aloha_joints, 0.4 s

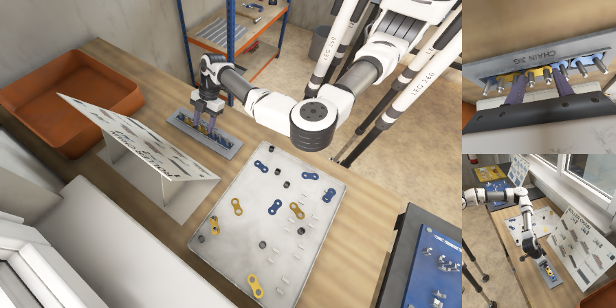R joints 2 83 101 107 121 90 67, 583 -393 841, 38 0 -93, -1 100 0, 53. Torso joints 680. Base. Camera 928 -23 1473, -42 -30 -86, -58 81 0
[0.043, 1.449, 1.770, 1.870, 2.104, 1.566, 1.162, 0.48, 0.680, 0.000, 0.000, 0.000]

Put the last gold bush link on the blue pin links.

[-0.061, 1.523, 1.717, 1.962, 2.039, 1.573, 1.244, 0.48, 0.680, 0.000, 0.000, 0.000]
